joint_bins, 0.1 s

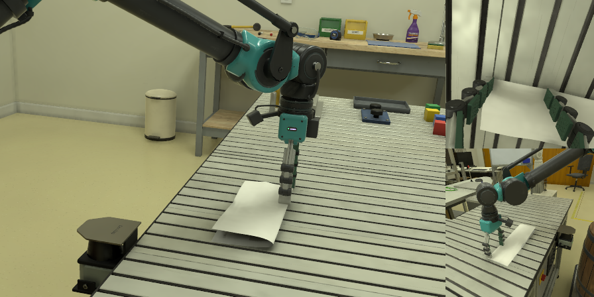R joints -46 48 114 0 90 46, 764 526 817, 0 0 -100, -1 -100 0, 82. Camera 831 -474 1201, -19 94 -30, 97 22 6

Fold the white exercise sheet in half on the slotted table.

129 124 125 128 128 127 181
